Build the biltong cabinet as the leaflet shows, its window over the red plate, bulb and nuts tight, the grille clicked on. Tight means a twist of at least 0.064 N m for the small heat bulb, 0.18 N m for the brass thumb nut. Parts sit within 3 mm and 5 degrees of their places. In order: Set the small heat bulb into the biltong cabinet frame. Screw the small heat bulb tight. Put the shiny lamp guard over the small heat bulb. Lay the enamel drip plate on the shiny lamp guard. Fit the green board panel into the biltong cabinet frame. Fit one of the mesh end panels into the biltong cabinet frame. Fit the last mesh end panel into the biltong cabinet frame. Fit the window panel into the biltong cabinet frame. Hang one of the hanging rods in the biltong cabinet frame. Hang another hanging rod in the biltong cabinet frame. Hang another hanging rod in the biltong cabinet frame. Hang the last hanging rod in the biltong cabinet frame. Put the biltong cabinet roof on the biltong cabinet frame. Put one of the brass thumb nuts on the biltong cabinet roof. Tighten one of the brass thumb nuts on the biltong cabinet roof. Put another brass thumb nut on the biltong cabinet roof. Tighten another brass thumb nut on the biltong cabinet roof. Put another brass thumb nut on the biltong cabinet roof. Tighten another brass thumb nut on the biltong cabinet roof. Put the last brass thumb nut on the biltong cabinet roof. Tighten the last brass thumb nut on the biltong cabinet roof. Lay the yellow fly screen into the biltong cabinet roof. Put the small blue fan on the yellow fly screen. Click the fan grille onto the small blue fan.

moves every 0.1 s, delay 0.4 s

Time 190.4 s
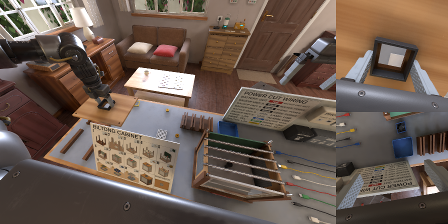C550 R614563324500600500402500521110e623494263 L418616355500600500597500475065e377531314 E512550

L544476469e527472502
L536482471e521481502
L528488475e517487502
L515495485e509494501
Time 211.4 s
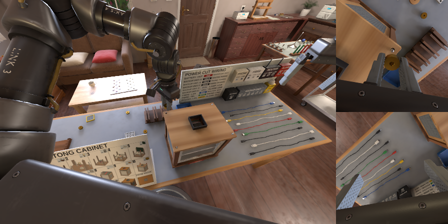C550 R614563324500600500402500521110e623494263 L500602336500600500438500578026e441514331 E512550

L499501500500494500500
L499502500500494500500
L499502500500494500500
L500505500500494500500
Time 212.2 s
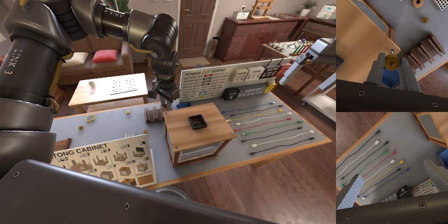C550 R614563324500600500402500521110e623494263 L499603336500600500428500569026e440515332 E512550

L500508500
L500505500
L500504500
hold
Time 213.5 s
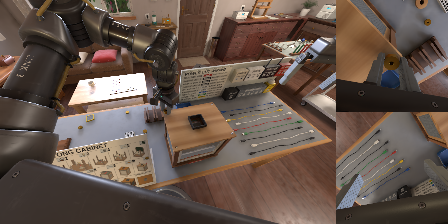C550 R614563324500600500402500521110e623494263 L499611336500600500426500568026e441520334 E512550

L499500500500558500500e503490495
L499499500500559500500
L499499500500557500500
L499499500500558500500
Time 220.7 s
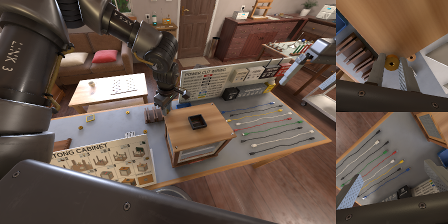C550 R614563324500600500402500521110e623494263 L499612336500600500433500425024e447507327 E512550

L500500501500447500500e497506504
L500500501500442500500
L500500500500442500500
L500500500500441500500
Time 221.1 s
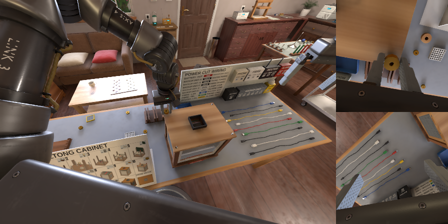C550 R614563324500600500402500521110e623494263 L499612336500600500403500474034e448505326 E512550

L500500500500443500500e497506504
L500500500500442500500
L500499500500442500500
L500500500500442500500
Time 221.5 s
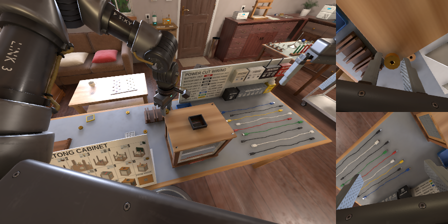C550 R614563324500600500402500521110e623494263 L499612336500600500452500412035e447508328 E512550

L499500500500442500500e497508504
L499500501500443500500
L500500500500443500500
L500501500500443501500e499507504
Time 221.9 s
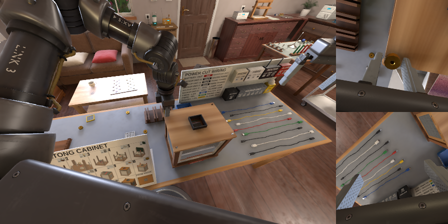C550 R614563324500600500402500521110e623494263 L499612336500600500533500405035e445511330 E512550

L500500500500442501500
L500500500500442500500
L499500500500442500500e496507503
L499500499500442500500
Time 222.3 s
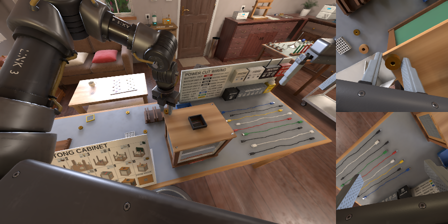C550 R614563324500600500402500521110e623494263 L499612336500600500592499461035e443515332 E512550

L499500499500443500500
L500500499500442500500
L500500500500443500500e500505502
L500500500500442500500
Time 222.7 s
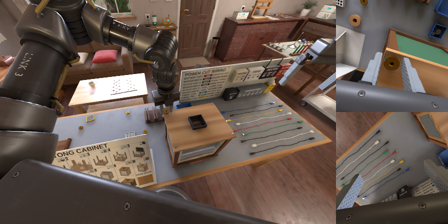C550 R614563324500600500402500521110e623495263 L499612337500600500590500543035e442518333 E512550

L501500499500443500500e502495498
L501500499500442500500
L500499499500442500500e501501500
L499500499500446500500
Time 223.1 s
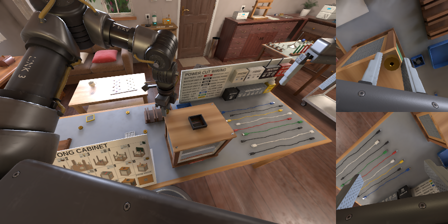C550 R614563324500600500402500521110e623494263 L499612336500600500529500596035e441521335 E512550

L500500499500465500500
hold
hold
L500499500500500500500
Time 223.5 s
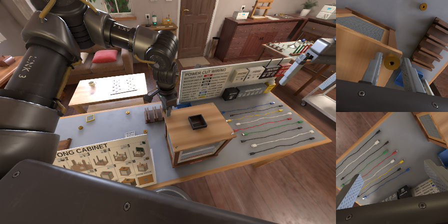C550 R614563324500600500402500521110e623494263 L499612336500600500449500586035e441521335 E512550

L500499500500504500478
L499500500500523500500
L499500500500544500500e501492497
L499500500500556500500
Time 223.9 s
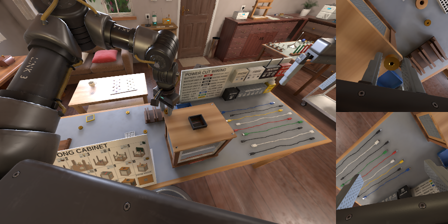C550 R614563324500600500402500521110e623494263 L499612336500600500425500566035e441522335 E512550

L499500501500559500500
L499500501500559500500
L500500501500558500500e503491496
L500500501500558500500
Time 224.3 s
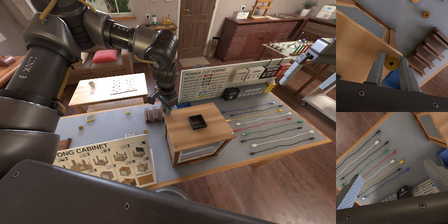C550 R614563324500600500402500521110e623494263 L499612336500600500449500586026e442521334 E512550

L500500500500558500500
L500500500500557501500e504492496
L500500500500558500500
L500500500500558500500e505491495
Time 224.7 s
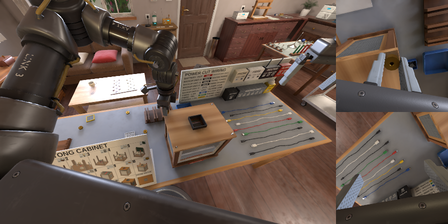C550 R614563324500600500402500521110e623494263 L499612336500600500530500595025e442518333 E512550

L500500500500557500500
L500500500500558500500
L500500500500558500500e505491495
L499500500500558500500
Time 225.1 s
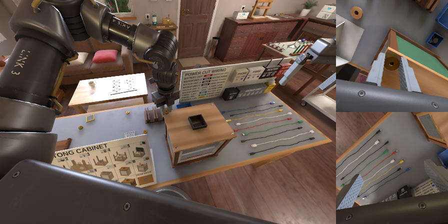C550 R614563324500600500402500521110e623494263 L499612336500600500591500541025e443515332 E512550

L499500500500558500500
L499500500500558500500
L499501500500557500500e506491494
L499501500500557500500
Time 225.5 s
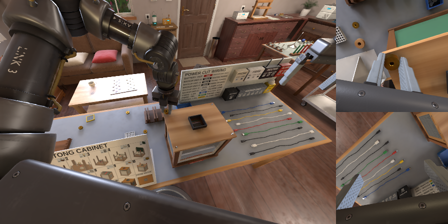C550 R614563324500600500402500521110e623494263 L499612337500600500592500460025e445511330 E512550

L499501500500558500500
L498501500500559500500e501497498
L498500500500558500500e499500500
L498500500500557500500
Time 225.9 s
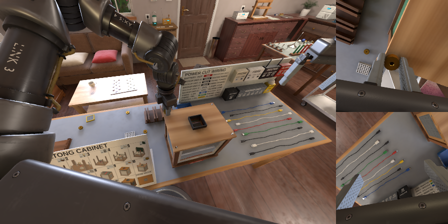C550 R614563324500600500402500521110e623495263 L500612336500600500531500405025e447508328 E512550

L498500500500557500500
L498500500500558500500e499501501
L498500500500551500515
L499500501500511500509
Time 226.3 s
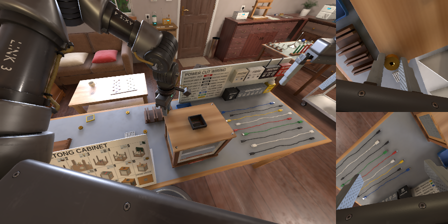C550 R614563324500600500402500521110e622494263 L499612336500600500450500413025e448506327 E512550

L499500501500469500500
L499499501500446500500
L500499500500442500500
L501500500501441500500e497506504
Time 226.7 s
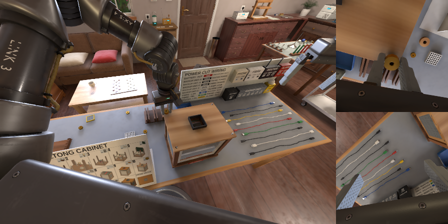C550 R614563324500600500402500521110e623494263 L499612336500600500403500475025e448506327 E512550

L501500499501442500500
L500500500500442500500
L500500500500442500500
L499501501500442500500e497507504
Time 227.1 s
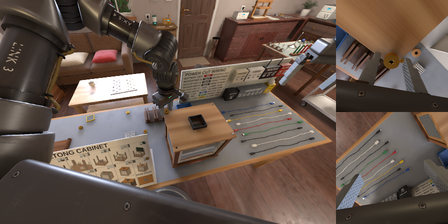C550 R614563324500600500402500521110e623494263 L499612336500600500434499425040e446509328 E512550

L500500501500442500500
L500500500500443500500
L500500499500443500500
L499500500500443500500e497506503
